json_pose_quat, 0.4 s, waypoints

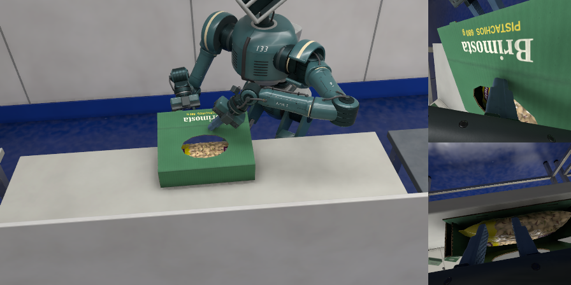R 427 -53 59, 43 59 -68, -81 59 0, 38. L 443 81 139, 34 -58 -74, -38 64 -67, 0. Base. Camera 1321 916 1123, -55 -52 -66, -66 75 -4
{"right": {"position": [0.427, -0.053, 0.059], "rotation": [0.354, -0.415, 0.818, 0.181], "gripper": 0.038}, "left": {"position": [0.443, 0.081, 0.139], "rotation": [0.095, -0.247, 0.900, -0.347], "gripper": 0.000}, "base": [0.000, 0.000, 0.000]}

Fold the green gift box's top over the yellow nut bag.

{"right": {"position": [0.417, -0.076, 0.136], "rotation": [0.250, -0.530, 0.792, 0.171]}, "left": {"position": [0.440, 0.078, 0.118], "rotation": [0.084, -0.233, 0.911, -0.331]}}
